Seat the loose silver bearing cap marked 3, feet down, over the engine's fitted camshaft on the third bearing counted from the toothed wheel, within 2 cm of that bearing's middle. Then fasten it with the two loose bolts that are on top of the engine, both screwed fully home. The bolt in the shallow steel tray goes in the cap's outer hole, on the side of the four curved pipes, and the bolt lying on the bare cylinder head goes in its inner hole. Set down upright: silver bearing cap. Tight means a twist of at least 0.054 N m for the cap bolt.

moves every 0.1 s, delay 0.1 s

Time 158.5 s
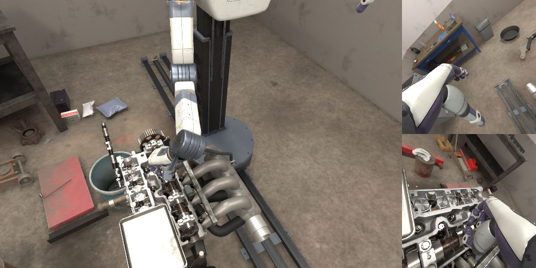C547 R468681370500600499409500541000t517535606i519556608m506544563r490542556l478542551e487632443 L594553376500600500457500590096t515512623i521394624m504394625r487393622l472396602e625554450

R500499499501477500500t500494502i499505500
R499499500500457499500t500497500e466511533
R498500501500447499500i499504500m500499503r500499502l500499502
R498500501500444500500m500500506r500499502
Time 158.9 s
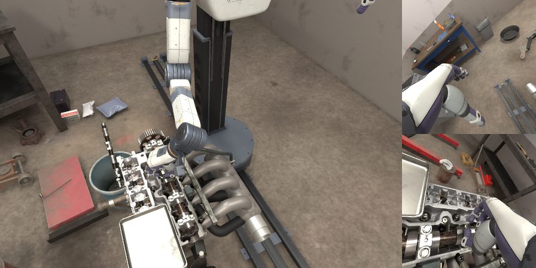C547 R468681370500600500400500492006t517531607i518561608m506544565r490542557l478542552e476635453 L594553376500600500457500590096t515512623i521394624m504394625r487393622l472396602e625554450

R499500500500443500500t501500500m500500506r500497504l501498505e442497536
R500500499500443500500m500500506r500499506l500499504
R500500499500443499500m500500502l500500503e434479522
R500500499500444499500m500500502l500500502
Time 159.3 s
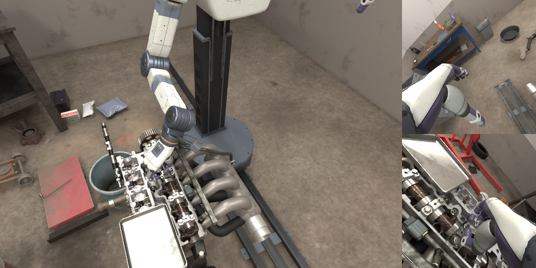C547 R468681370499600501437500422007t518531607i518563608m506544572r491540563l478540556e452631466 L594553376500600500457500590096t515512623i521394624m504394625r487393622l472396602e625554450

R499499499500444499500m500500502r500500502
R500500499500444499500l500500502e434450490
R501500498500448498500m500500502l500500501
R501500498500451498500
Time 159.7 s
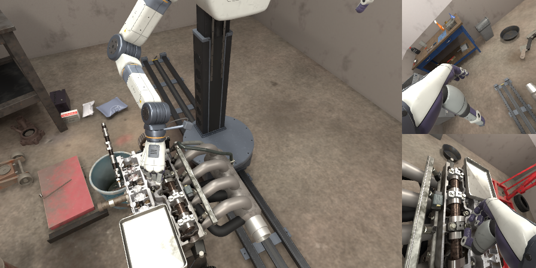C547 R468682369499600501511501401007t518531607i518563608m506543574r491540565l478540558e426613463 L594553376500600500457500590096t515512623i521394624m504394625r487393622l472396602e625554450

R500499499500459498500l501499501
R498498499499467499500
R498498499500473499500
R498499498500475499500
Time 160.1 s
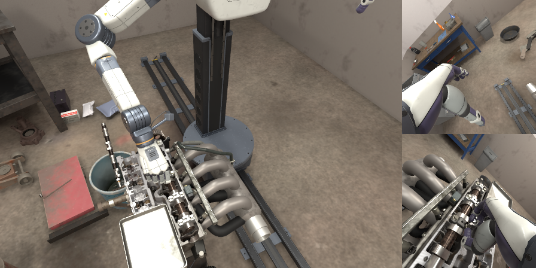C547 R469682369499600500558501419007t518531607i518563608m506543574r491540565l479539559e416592448 L594553376500600500457500590096t515512623i521394624m504394625r487393622l472396602e625554450

R498499497500475500500
R499500498500472500500
R501499499500469499500e512522500
R502499500500468499500
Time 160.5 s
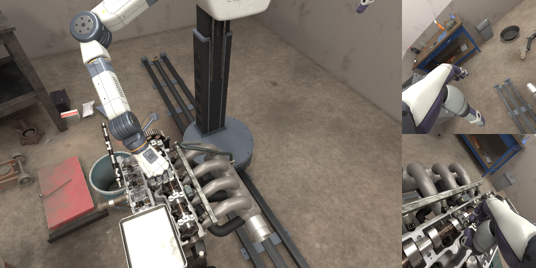C547 R468681369499600500585501447007t518531607i518563608m506543574r491540565l479539559e418593444 L594553376500600500457500590096t515512623i521394624m504394625r487393622l472396602e625554450

R502500500500461500500
R501500499500452500500
R502500500500446500500
R502500500500444500500
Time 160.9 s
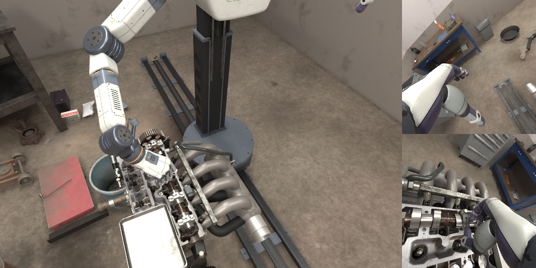C547 R469681369500600499600500509007t518531607i518563608m506543574r491540565l479539559e429601435 L594553376500600500457500590096t515512623i521394624m504394625r487393622l472396602e625554450

R501500501500444501500
R501500501501444501500
R500501501501444501500
R500501500500444501500
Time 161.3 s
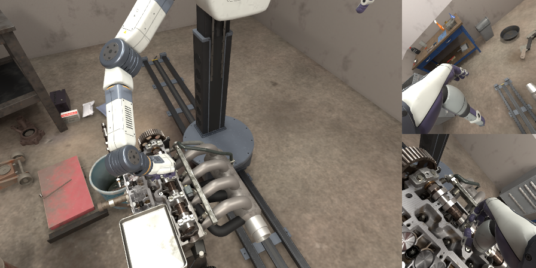C547 R470681369502600500563499578007t518531607i518563608m506543574r491540565l479539559e446602420 L594553376500600500457500590096t515512623i521394624m504394625r487393622l472396602e625554450

R499501500500460502500
R499500500500481502500
hold
hold
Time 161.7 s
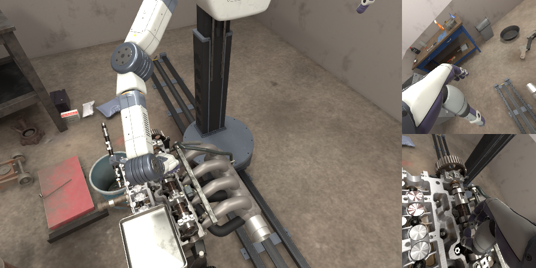C547 R469681369501600500531500595007t518531607i518563608m506543574r491540565l479539559e452602416 L594553376500600500457500590096t515512623i521394624m504394625r487393622l472396602e625554450

hold
hold
Rt500505500i501495500
hold
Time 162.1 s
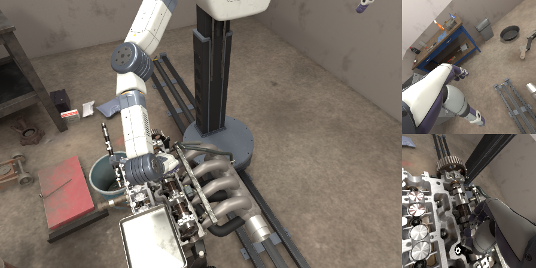C547 R469682369500600500531500595006t518532607i518562608m506543574r491540565l479539559e452602416 L594553376500600500457500590096t515512623i521394624m504394625r487393622l472396602e625554450

Ri501495500
Rt500502500i500495500
Rt500497500i500499500
R500501500500504500500t500500498i500497498m500500499
R499501499500523500500t501501498i501497497m500500497r499500498l500500498
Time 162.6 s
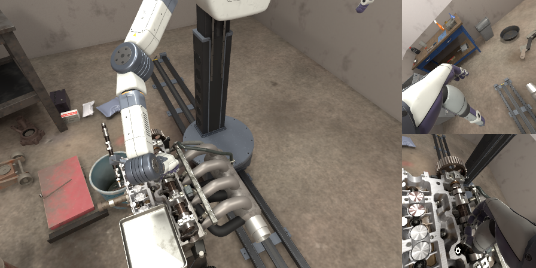C547 R469681369500600500532500595001t518534607i518557608m506544574r491540565l479539559e452602416 L594553376500600500457500590096t515512623i521394624m504394625r487393622l472396602e625554450

R499501499500543500500t501503498i501496498r500500497e475501515
R498501498500554500500m500500497l500500497
R498501499500556500500m500500497r500501497
R498500499499556499500t500503499i500496499m500500497l500501498
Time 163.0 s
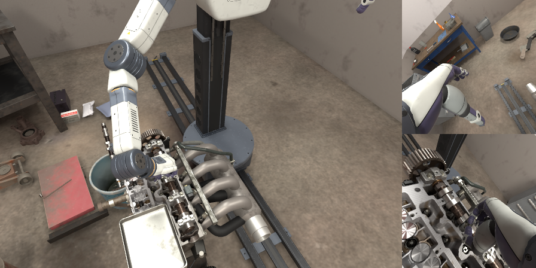C547 R469682369499600500580500560000t518535605i519556607m506544571r490540563l479539557e439603425 L594553376500600500457500590096t515512623i521394624m504394625r487393622l472396602e625554450

R497500499499556499500t500504499i500495498m500500497r500501498l500501498
R497501499500556500500t501505499i501494498m500500497r500501498e460489538
R497501499500555500500i501494497r500501497l500501498
R498501500499547499500t500506498i501493497m500501498l500501498
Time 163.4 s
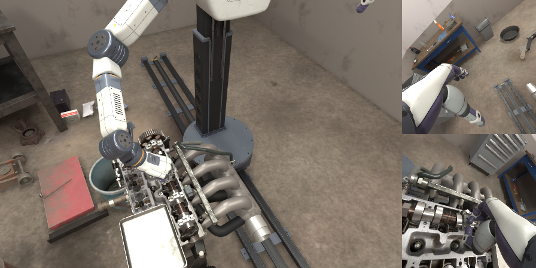C547 R469682368499600501599501485000t518536606i519556608m507544567r490542560l478540555e424599441 L594553376500600500457500590096t515512623i521394624m504394625r487393622l472396602e625554450

R498501500499538499500t500507497i501492496m500501498r499501498l500501498
R498501500500533500500m500501498r499501498l500501498
R498501501500531500500m500500498
R499501501499528500500e492489504
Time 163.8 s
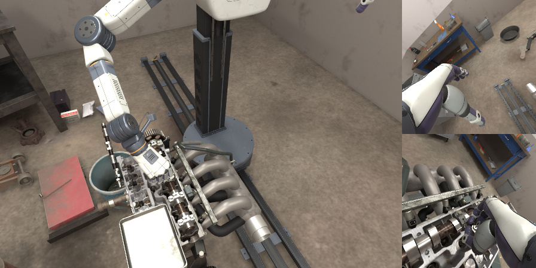C547 R468681369499600501576501436000t518536606i519556608m507545564r490543557l478542552e417591445 L594553376500600500457500590096t515512623i521394624m504394625r487393622l472396602e625554450

R499502501500525500500
R500502501500524499500
R500502501500526500500
R501502501500533500500
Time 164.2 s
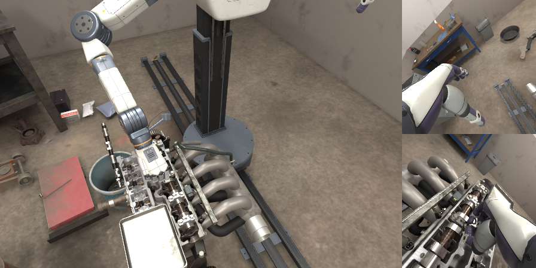C547 R468681369500600500548500412000t517536606i519556608m507545563r489543557l478542552e417596452 L594553376500600500457500590096t515512623i521394624m504394625r487393622l472396602e625554450

R500502501500541500500
R500502502500549501500
R500502502500553501500
R500502502500556501500
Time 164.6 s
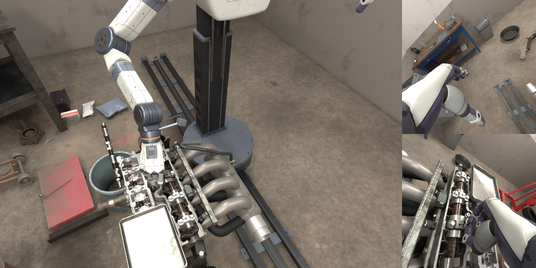C547 R468681369501600500489500401000t517536606i519556608m507545563r489543557l478542552e433620466 L594553376500600500457500590096t515512623i521394624m504394625r487393622l472396602e625554450

R501502502500556501500e567542499
R501502501501557501500
R501502501501557500500
R502502501501556500500e563513471
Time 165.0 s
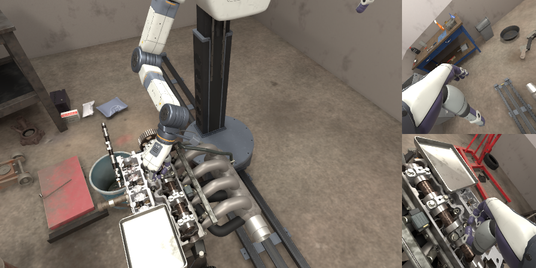C547 R467681370501600499421500438000t517535606i519555608m507545563r489543557l478542552e460634463 L594553376500600500457500590096t515512623i521394624m504394625r487393622l472396602e625554450

R502501500501556501500
R503501500501557501500
R503501499501556500500
R503501499501542500500
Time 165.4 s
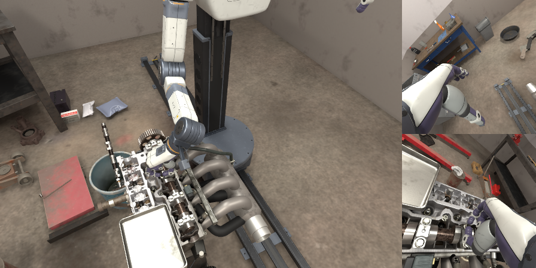C547 R468681370500600499401500514000t517535606i519555608m507544563r489543557l478542552e482634447 L594553376500600500457500590096t515512623i521394624m504394625r487393622l472396602e625554450

R502501499501520500500
R501501499501505500500
Re497499497
hold
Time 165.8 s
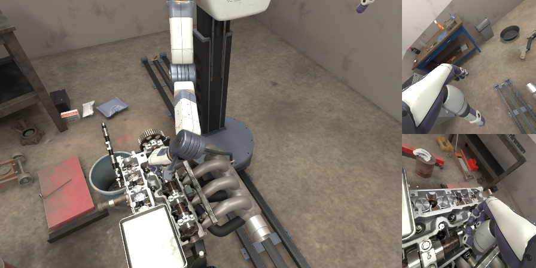C547 R468681370500600499409500541000t517535606i519555608m507544563r489543557l478542552e485632443 L594553376500600500457500590096t515512623i521394624m504394625r487393622l472396602e625554450

hold
Rt502507497m500501499r500500499l500500499
Rt501503498i501497498
Rt500499500i500501500m500499500r500500501l500500501
Rt500497500i500502500m500499501r500500501l500500501
R501500499501495499500t500495501i499504500
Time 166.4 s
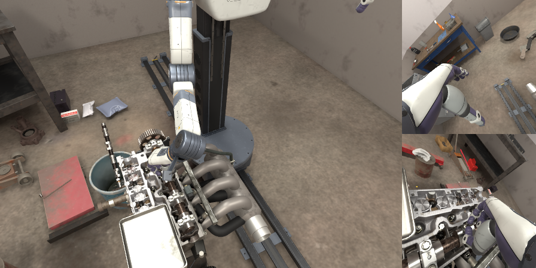C547 R468682370499600500409500541000t517535606i519556608m507545563r490543557l477542551e485632443 L594553376500600500457500590096t515512623i521394624m504394625r487393622l472396602e625554450

R500499499500477499500t500498500
R499499500500458500500i499503500
R498500501500447500500i500502500m500499505r500500503l500500501
R498499500500445500500m500499507r500500504l501497503e447502537
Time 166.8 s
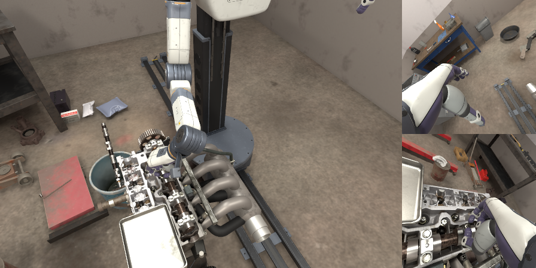C547 R468681370500600500400500502005t517532606i518560608m507544564r490543557l477542552e475635453 L594553376500600500457500590096t515512623i521394624m504394625r487393622l472396602e625554450

R499499500500444500500m500499507r500498506l501499503
R500500499500445500500t501500501m500500506r500500503l501498505
R500500499500445499500r500500502e437480522
R500499499500444499500r500500502l501499504
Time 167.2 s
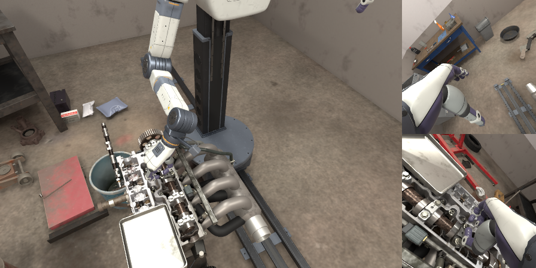C547 R468681369499600501428500430004t517533606i518561608m507543572r490542563l478540557e451631465 L594553376500600500457500590096t515512623i521394624m504394625r487393622l472396602e625554450

R500499499500445499500
R500499499500445499500e436450491
R500499499500447498500r500499501
R501499499500450498500
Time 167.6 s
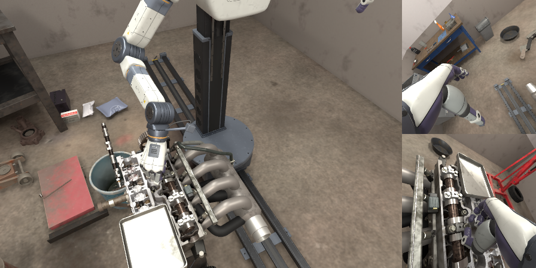C547 R468681369499600501499501400004t518533607i518561608m507543574r490541565l479539559e425612463 L594553376500600500457500590096t515512623i521394624m504394625r487393622l472396602e625554450

R500499498500458498500r500499501
R499498498500468499500
R498498498500475499500
R498499498500476499500
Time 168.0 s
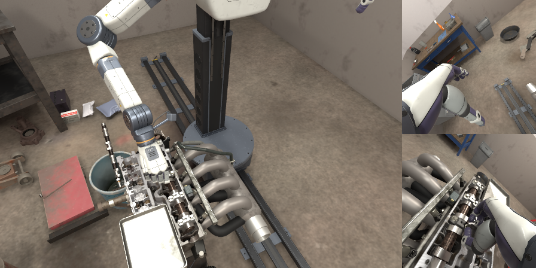C547 R469681369499600501553501415004t518533607i518561608m507543574r490540566l479539560e416592448 L594553376500600500457500590096t515512623i521394624m504394625r487393622l472396602e625554450

R498499498500476500500
R499499498500475500500
R501499500500472499500e509520503
R502499500500471499500
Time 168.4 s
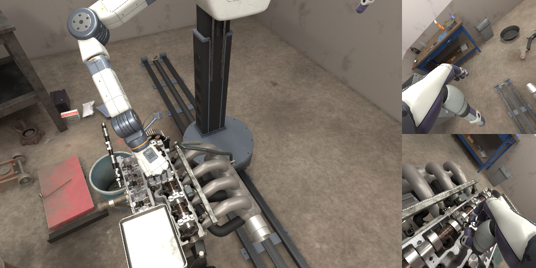C547 R468681369499600501579501438004t518533607i518561608m507543574r490540566l479539560e417591444 L594553376500600500457500590096t515512623i521394624m504394625r487393622l472396602e625554450

R502500501500476499500
R504499500500486500500
R507500503500495500500
R512500506
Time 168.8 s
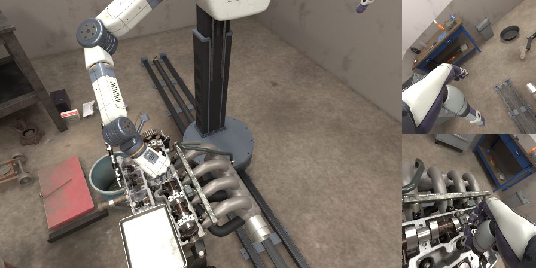C547 R469681369500600500593500463004t518533607i518561608m507543574r490540566l479539560e421596443 L594553376500600500457500590096t515512623i521394624m504394625r487393622l472396602e625554450

R515501508
R517501508
R514502506
R508504503
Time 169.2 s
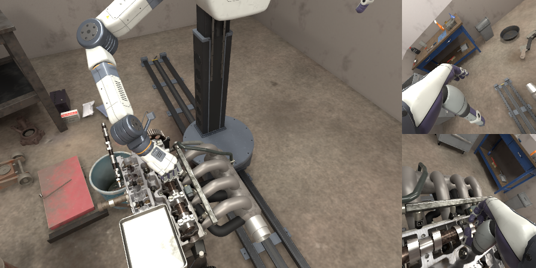C547 R476681372500600500593500463004t518533607i518561608m507543574r490540566l479539560e421596443 L594553376500600500457500590096t515512623i521394624m504394625r487393622l472396602e625554450

R502505501
hold
R500501500
hold
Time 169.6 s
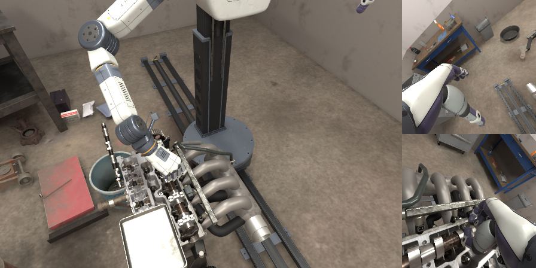C547 R477682372500600500593500463004t518533607i518561608m507543574r490540566l479539560e421597443 L594553376500600500457500590096t515512623i521394624m504394625r487393622l472396602e625554450

hold
Rt500505500i501495500
R500500500500501500500
Ri500495500
R500500500500503500500t500498500i500495500
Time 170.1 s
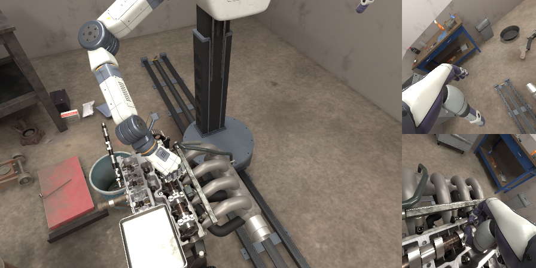C547 R477682372500600500592500462000t518536607i519557608m507543574r490540566l479539560e421597443 L594553376500600500457500590096t515512623i521394624m504394625r487393622l472396602e625554450

R500501500500513500500t500499498i500498498
R499501500500524501500t501502497i501497497m500500498r500500498l500500498
R498501501500530500500m500500497r500500497e490493510
R500500501500530499500t501505498i501495498m500500497l501500497e496511521
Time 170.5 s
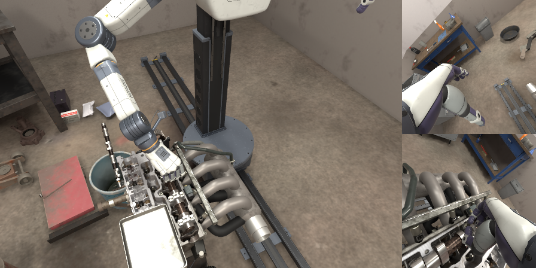C547 R476682372499600500578501437000t518535605i519556607m507543572r490540564l479539558e418594445 L594553376500600500457500590096t515512623i521394624m504394625r487393622l472396602e625554450

R501500502500531499500m500500497r500500497e504529533
R500500502500532500500t501505499i501494498m500500497r500500497l501501498
R500501501500534501500t501506498i501494497m500500497l500500498
R500501501500542501500t501507497i501492496m500500497r500501497l500500498
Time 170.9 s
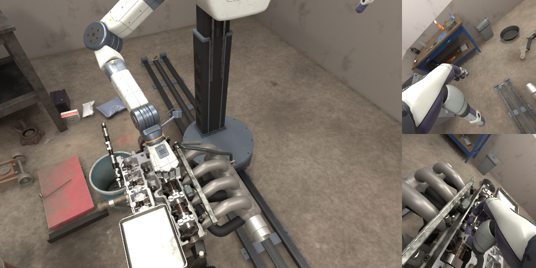C547 R476682372500600501543500410000t517535606i519556608m507543568r490540561l479540555e422608459 L594553376500600500457500590096t515512623i521394624m504394625r487393622l472396602e625554450

R499501501500551501500m500500497l500500498
R499501502500555501500
R500501502500550501500t501508497i502492495m500501498r500501498l500501498
R500501501500532501500
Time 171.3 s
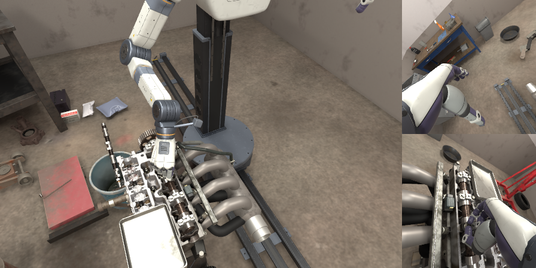C547 R476682373500600500473500404000t517536606i519556608m507544565r490541558l479540553e446630472 L594553376500600500457500590096t515512623i521394624m504394625r487393622l472396602e625554450

hold
Rm500501498r500501498l500501499
hold
Rt501505498i501494497m500500499r500501499
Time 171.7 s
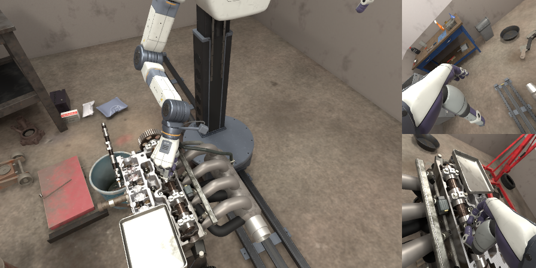C547 R476682373500600500462500407000t518536606i520556608m507545563r490542556l478541551e451632472 L594553376500600500457500590096t515512623i521394624m504394625r487393622l472396602e625554450

Rt500501499i500498499m500499501r500500501
R501502500500494500500t500499500i500501500r500499501l500499501
R501502499500475500500t500496501i499504500
R500501499500457500500
R499500499500447500500t500497500
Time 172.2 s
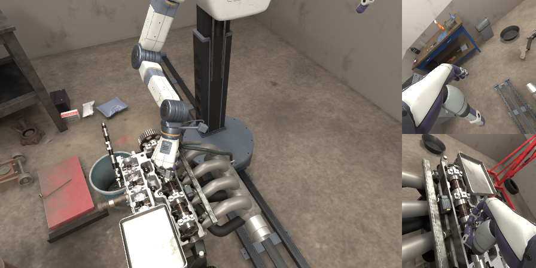C547 R476682373499600500485500401002t518533607i519558608m507544564r490542557l478540552e439625471 L594553376500600500457500590096t515512623i521394624m504394625r487393622l472396602e625554450

R501500499501447499500t500501499
R500499499501455499500i500502500m500500505r500498503l500500502
R500499499500464499500t500501500i499501500m500500506r500499506l501500503
R500499499500468499500m500500506l501499503
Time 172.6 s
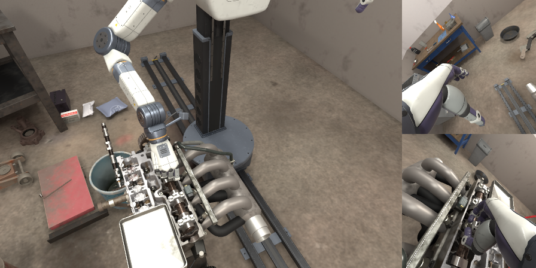C547 R477683373499600501551501414004t518533606i519560608m507544567r490540559l478540553e420603455 L594553376500600500457500590096t515512623i521394624m504394625r487393622l472396602e625554450

R499499499500469499500m499500505r500500503l500500502e494471469
R498499498500470499500r500500502l500500502
R500500499500470499500r500500502l500500502
R501499499500472499500m500500501
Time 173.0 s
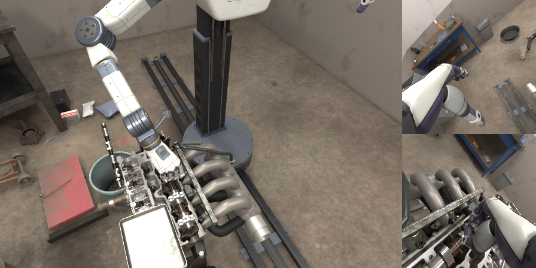C547 R476683373499600500583501444004t518533606i518561608m506544572r490540564l478540556e419596445 L594553376500600500457500590096t515512623i521394624m504394625r487393622l472396602e625554450

R501499498500482499500r500500502l500500502
Rt498500500m500500501r500500501
R500499498l501500501
Rt497501500l501499501
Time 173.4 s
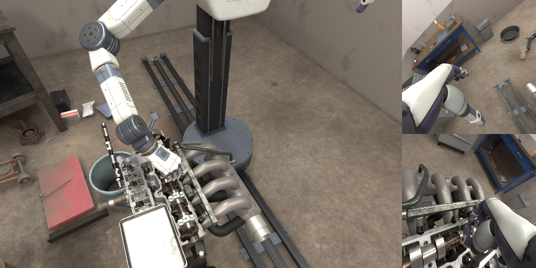C547 R477682373500600500593500462005t519532607i518561608m506543573r490540566l478540559e421598444 L594553376500600500457500590096t515512623i521394624m504394625r487393622l472396602e625554450

Rt498506500i501494500m500500501r500500501
Rt498505500
Ri500494499
R500500498500501500500i500500499
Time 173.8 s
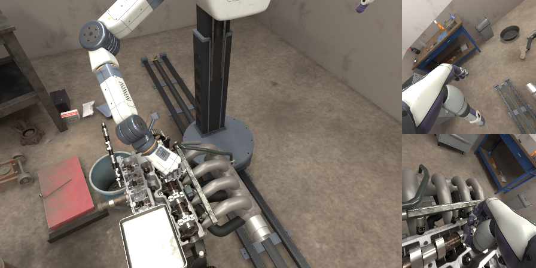C547 R477682373500600500593500462000t520535607i519557609m506543574r490540566l479539560e421598444 L594553376500600500457500590096t515512623i521394624m504394625r487393622l472396602e625554450

R499500498500504501500t498500498i500497498r500500499
R498501498500515501500t498503497i501494497m500500498r500500498l500501498
R498501498500526501500t499506495i502491495m500500497r500500497l501500497
R498500499500531500500t499506496i501492496m500500497r500500497l501500497e491496512
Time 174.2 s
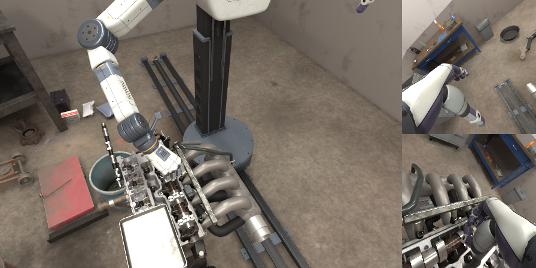C547 R477682372499600501584501445000t519535606i519556608m506543572r490540564l479539558e419596445 L594553376500600500457500590096t515512623i521394624m504394625r487393622l472396602e625554450

R500500500500532499500m500500497r500500497l501500497e498515525
R500500501500533499500i501493496m500500497r500500497e506533536
R499500501499533500500t501507497m500500497r500500497l500500498
R499501501499537501500m500500497r500500497l500500498
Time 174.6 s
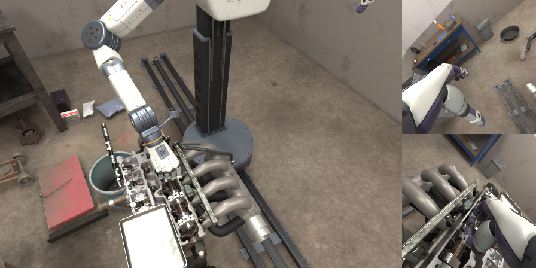C547 R476682372501600500551500414000t518535606i519555608m506544569r491540561l479539555e421606457 L594553376500600500457500590096t515512623i521394624m504394625r487393622l472396602e625554450

R499501501500545501500
R499501501500552500500m500500497r499501497l500501498
R499501502500555500500
R500500502500546501500m500500497
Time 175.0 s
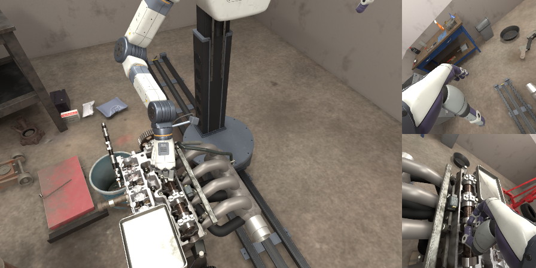C547 R476682373501600500484500401000t518535606i519555608m506544565r490540558l479540552e443628472 L594553376500600500457500590096t515512623i521394624m504394625r487393622l472396602e625554450

R501500501500525501500m500501498r500501499l500501499
R501501500500508501500
hold
Rm500501499r500501499l500501499
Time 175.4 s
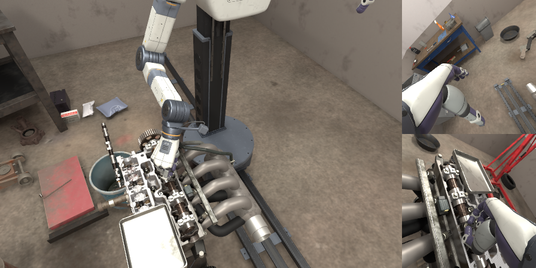C547 R476682373500600500462500407000t518535606i519556608m506544563r490541557l478541551e452633473 L594553376500600500457500590096t515512623i521394624m504394625r487393622l472396602e625554450

Rt501503498i501496498
Rt500501500i500499500m500499500r500499500l500499500
R500501500500489500500t500498500i500502500m500499501r500499501l500499501
R500501499500469500500t500497500i499503500
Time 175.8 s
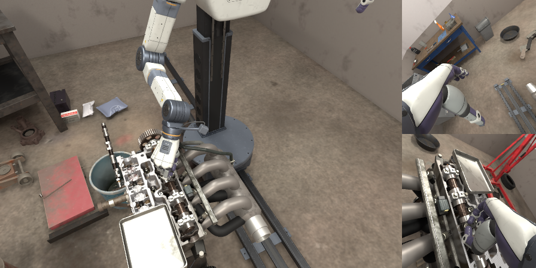C547 R476682373500600500467500405000t518535606i519556608m506544563r490541557l478541551e450632473 L594553376500600500457500590096t515512623i521394624m504394625r487393622l472396602e625554450

R500501499500453500500
R501500499500448499500t500499500i500502500
R501500499500450499500t500501500
R500499499500458499500i500502500m500500501r500500501
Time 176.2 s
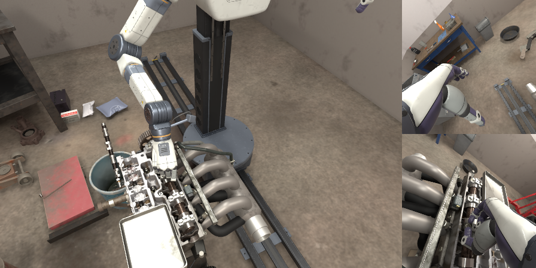C547 R477683373499600500535500406003t518533606i518559608m506544563r490541557l478541552e426614463 L594553376500600500457500590096t515512623i521394624m504394625r487393622l472396602e625554450

R500498499500464499500m500499505r500499503l500500503
R500498499500467499500m500500506r500500506
R498499498500468500500m500500506r500500505l500499503e496474470
R498499498500468500500t500499501m500500505
